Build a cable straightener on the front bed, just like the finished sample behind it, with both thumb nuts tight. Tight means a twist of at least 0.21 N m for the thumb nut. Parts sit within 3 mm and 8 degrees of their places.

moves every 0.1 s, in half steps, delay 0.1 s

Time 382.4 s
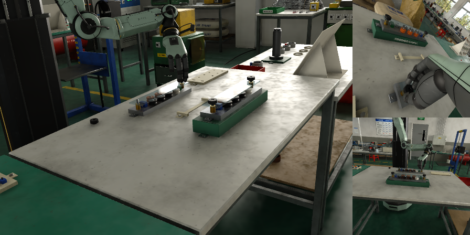C521 R499590593502600500508500400018t519536649i531574650m508572650r486552568e415532584

R502500500500518502500
hold
hold
R500500500502500500500t502508498i499495499m500497499
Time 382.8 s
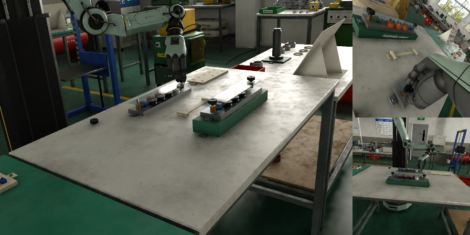C521 R499590593501600499491499400018t518536649i531574650m508572650r486552568e420529586

Rt501503500i500498500m500499500
R500502498t500499500i500501500m500501500
hold
R500502500m500501500
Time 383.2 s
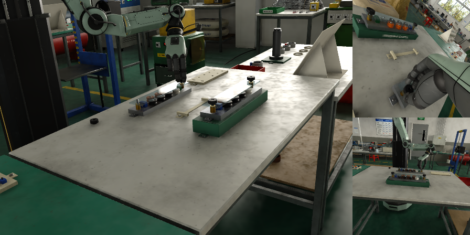C521 R499590593501600500491500400020t518535649i531574650m508573650r486552568e420529586

Rt500499500i500501500m500501500
Rt500497500i500503500m500504500
Rt501493500i500508500m500510500r500499503
Rt501492500i500510500m500511500r500499506
Rt501495500i500507500r500499506
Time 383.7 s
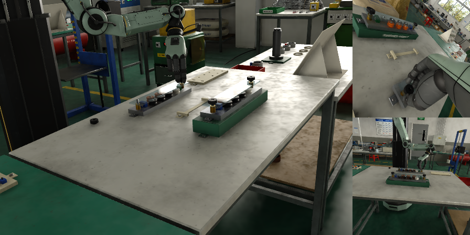C521 R499590593501600500491500400028t518531649i531578650m508578650r486552568e420529586

Rt500499500r500499506
Rr501498505
Rr501498505
hold
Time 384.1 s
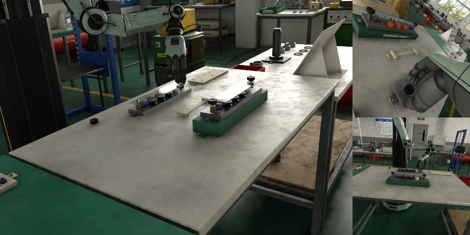C521 R499590593501600500491500400040t519527649i531585650m508586650r486550576e420529586

R500500500500498500500
R500500500500482500500
R500500500500464500500
R498500500500444500500
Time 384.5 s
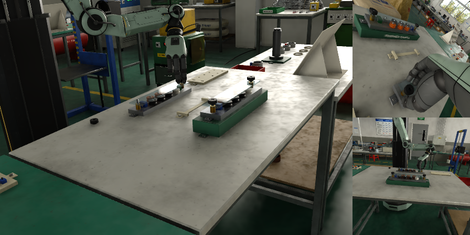C521 R499590593501600500497500400039t519527649i531585650m508586650r487548579e418530585

R498498500500428500500
R498500500500420498500
R500500498500418498500
R500500498500422498500
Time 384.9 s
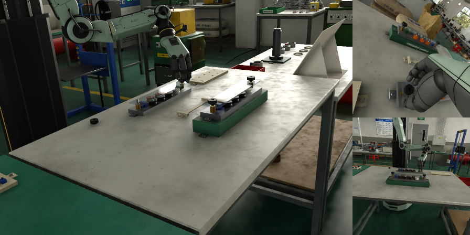C521 R499590593500600500547500412039t519527649i531585650m508586650r487548579e404536579

R500500500502426498500
R500500500502430498500
R500500500500436498500
R500500500500440498500
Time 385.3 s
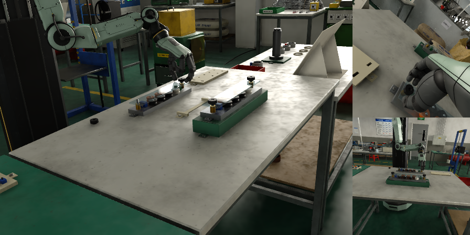C521 R499590594500600500588500452039t519527649i531585650m508586650r487548579e391539571

R500500500502442500500
R500500500502444500500
R500500500502446498500
R500500500502448500500
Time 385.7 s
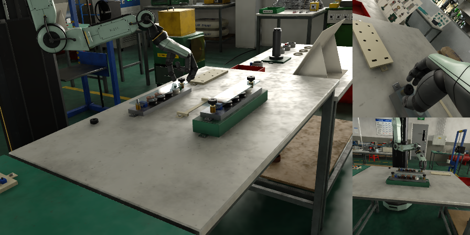C521 R499590594500600500600500496039t519527649i531585650m508586650r487548579e386540567

R500500498502450500500
R500500498502448500500
R500500500500446500500
R502500500500446500500
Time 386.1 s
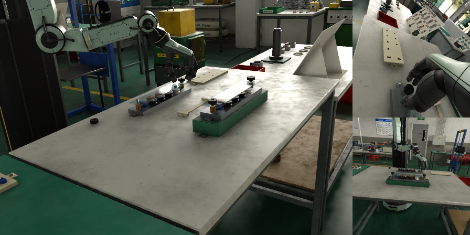C521 R499590594500600501593500536039t519527649i531585650m508586650r487548579e387540567

R500500498500444502500
R500500498500438502500
R502500500500434500500
R502500500500428502500
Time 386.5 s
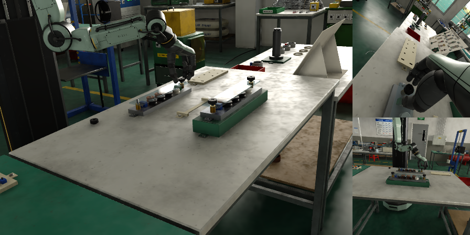C521 R499590594500600500568500573039t519527649i531585650m508586650r487548579e396538566

R500500500500422502500
R500500498500420502500
R500500500500420502500
R500500500500420502500
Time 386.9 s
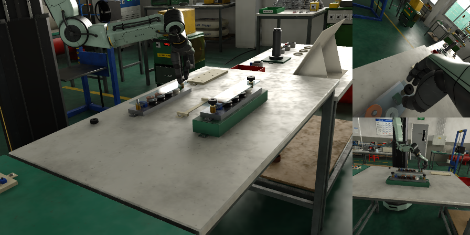C521 R498590594501600500516500599039t519527649i531585650m508586650r487548579e412534565

R500500500498420502500
R500498500498432502500
R500498500498452502500
R498500500498472502500
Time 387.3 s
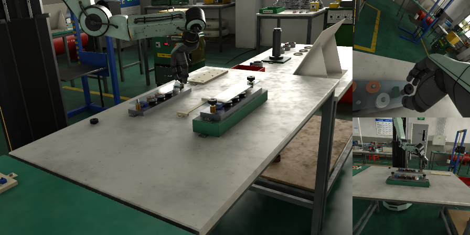C521 R498590594501600501460500591039t519527649i531585650m508586650r487548579e430526566

hold
hold
hold
Rt500502500i500498500m500499500
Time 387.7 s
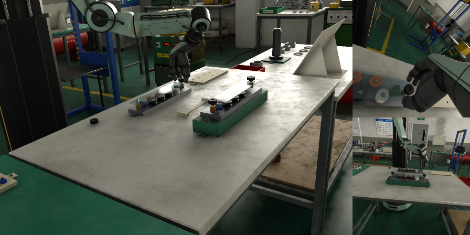C521 R498590594500600500448500586039t519527649i531585650m508586650r487548579e433524567

Rt500505500i500495500m500496500
Rt500506500i500494500m500495500
Rt500505500i500494500m500495500
Rt500505500i500494500m500495500
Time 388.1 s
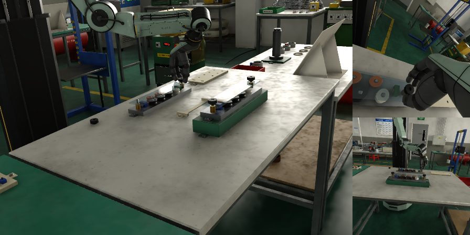C521 R498590594500600500449500586030t519532649i531580650m508582650r487548579e433524567

Rt500505500i500494500m500495500
Rt500505500i500494500m500495500
Rt500499500i499494500m500495500
Ri499499499m500495500
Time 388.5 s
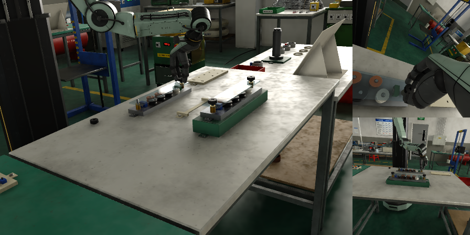C521 R498590594500600500449500586021t519535649i532575651m508576650r487548579e433524567

R500500500t500505499i499497499m500499500
Rt501511498i499495499m500499499r500500499
R502500500500510500500t501514497i499494499m500498498r500500496
R500500500500526500500t501512497i499493498m500497498
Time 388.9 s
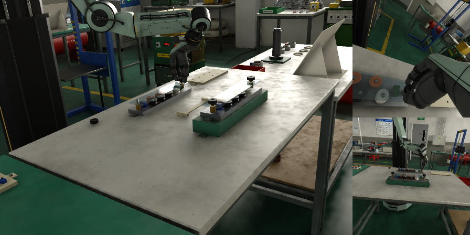C521 R498590594500600500450500586020t519535649i531574651m508575650r487549579e433524567

R500500500500542500500t501512497m500496498r500500496
R500500500500556500500t502512497m500495498r500500497
R500498502500564498500t502513497i499493498r500500497
R500500500502566498500t503514496i499492497m500494498r500500497
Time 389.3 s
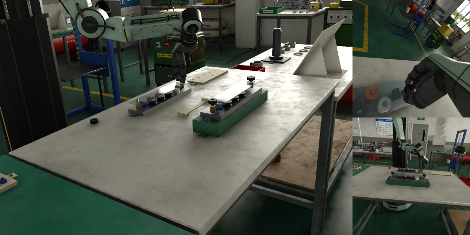C521 R498590594499600500483500599019t518536649i531574651m508575650r487549574e425529565

R500500500502564498500t503515496r500501497
R500500502500564500500r500501497
R500500502500564500500i498492498r500501497
R500498502500564498500
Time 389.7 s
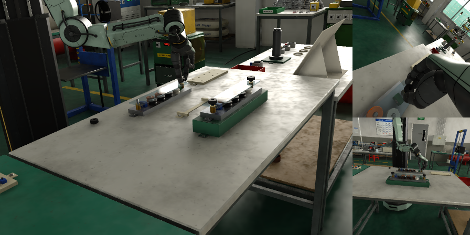C521 R498590594499600500534500594019t519536649i532573650m508575650r487550570e410535565

R500498502500564498500r499501498
R500500500500564498500
R500500500500562498500
R500500500500558498500
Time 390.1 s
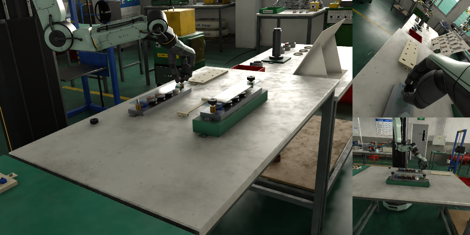C521 R499590594499600501575500566019t519536649i531573651m508575650r486551568e395539566

R502500500500556500500
R502500500500556500500
R500500500500554498500
R500500500500552498500
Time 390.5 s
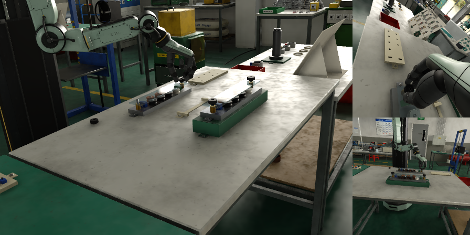C521 R499590594500600501596500528019t519536649i531573651m508574650r486551568e387540567

R502498500500552500500
R502498500500554500500
R502500500500554500500
R502500500498556500500
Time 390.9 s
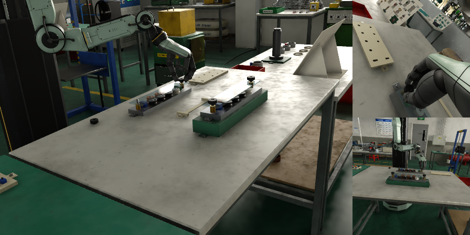C521 R499590594501600501599499488019t519536649i531573651m508574650r486551568e385540567

R500500498498560502500
R502500498500562502500
R502500498500564502500
R500500498500564502500
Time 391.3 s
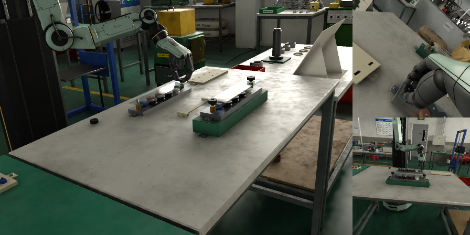C521 R499590594501600501583500445019t519535649i531573650m508574650r486551568e391539571

R500500498498564502500
R500498498498566502500
R502498498500566502500
R502498498500564502500
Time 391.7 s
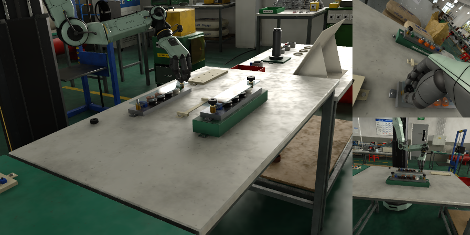C521 R499590593502600501546500411019t519535649i531573650m508574650r486551568e402536578

R500498498500564502500
R500498498500560504500
R500498498500548504500
R500498498500532502500
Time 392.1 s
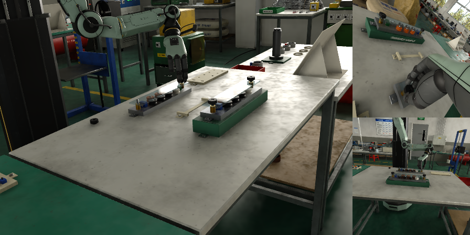C521 R499590593502600500501500400019t518535649i531572650m508574650r486551568e415531584

R500498498500514502500
Rt505515496i499494498r500501500
hold
hold
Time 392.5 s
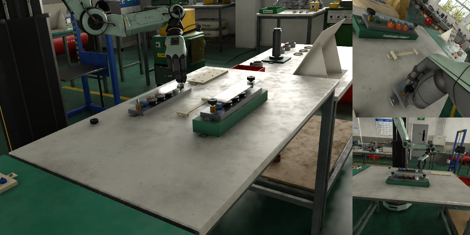C521 R499590593502600499492500400019t519535649i531572650m508574650r486551568e420529586

R500500498t502509498i499496499m499497499
Rt500502500i500499500m500499500
Rt500499500i500501500m500501500
R498502498502498502500
R498502500500484502500t500500499i500501500m500501500
R498502500500464502500t500500499i500501500m500502500
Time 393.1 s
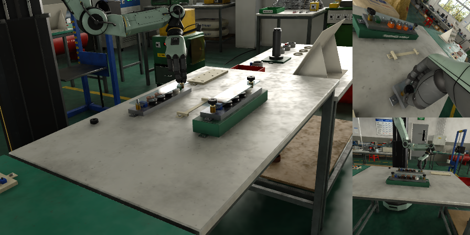C521 R499590593502600500492500400022t518533649i531574651m508575650r486552568e419529586

R498502500500444500500t500497500i500504500m500505500
R498500500500428500500t501493500i500510499m500508500r500498505
R498500500500420500500t501492500i499512499m500509500r501497508
R500500500500420498500t501496500i499508500m500505500r501497508
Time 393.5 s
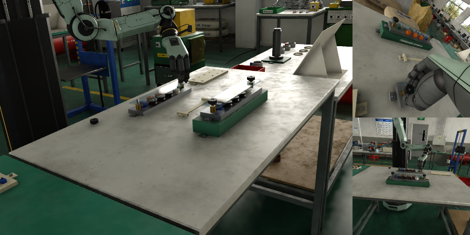C521 R499590593500600500532500405029t519530649i531578650m508580650r486551569e409534581

R500502500502422498500r500499506
R498502500502426498500r500500504
R498500498500432498500i500499500r500500503
R498500500500436498500
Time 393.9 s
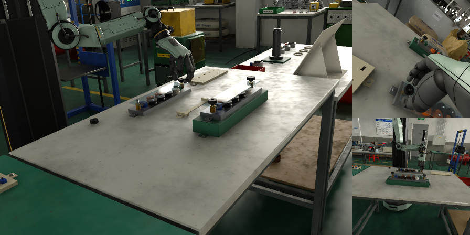C521 R499591594500600500580500440040t519526649i530586650m508585650r487548578e394539572

R500500500502438500500r500500501
R500500500502442500500
R500500498502446498500
R500500498502446498500
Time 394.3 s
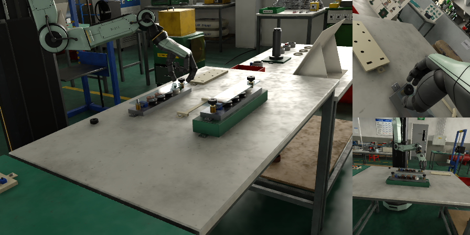C521 R499590594500600500599500483040t519526649i530585650m508585650r487548580e387540568

R500500500502446500500
R500500500500448500500
R500500500500448500500
R500502500502446500500
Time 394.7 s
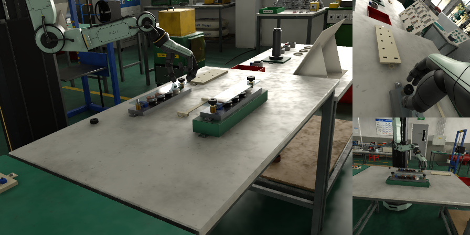C521 R499590594500600500597500525040t519526649i530585650m508585650r487548580e386540567

R500502498502446500500
R500500498500444502500
R500500500500438502500t500501500
R502500500500434500500
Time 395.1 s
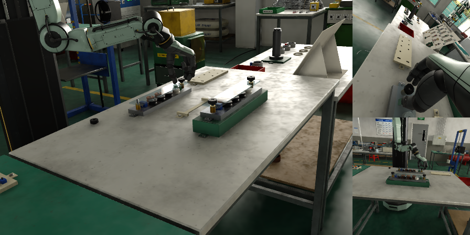C521 R499591594500600500578500563040t520526649i530585650m508585650r487548580e392539566

R502500500500430502500
R500500500500422502500
R500500500500420502500
R500500500498422502500
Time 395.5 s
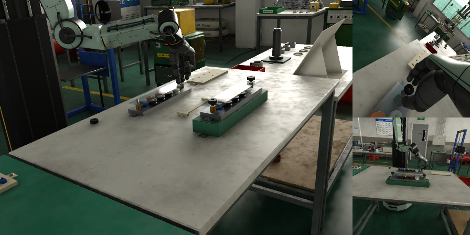C521 R498591594501600500533499594039t520527649i530585650m508585650r487548580e407536565

R500500500498436502500
R500500500500452502500t500499500
R498500500500474502500
hold
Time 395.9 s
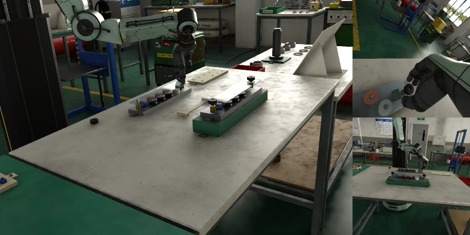C521 R498591594500600500484500599039t520527649i530585650m508585650r487548580e422530565

hold
hold
hold
Rt500502500i500498500m500499500
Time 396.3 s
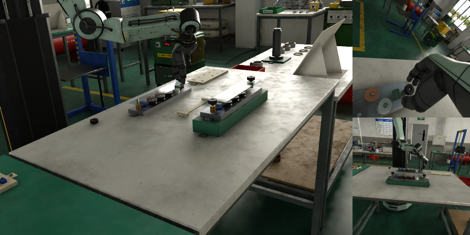C521 R498591594500600500481500598040t520526649i530585650m508585650r487548580e423530565

Rt500506500i500494500m500495500
hold
Rt500506500i500499500m500495500
Rt500505500i500500499m500495500
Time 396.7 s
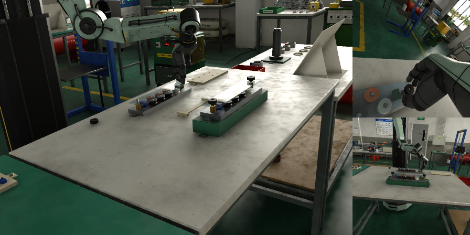C521 R498591594500600500481500598032t520531649i531584651m508581650r487548580e423530565

Rt500505500m500495500
Rt500505500m500495500
R500500500500512500500t500500499m500495500
R500500500500526500500i500499500m500495500
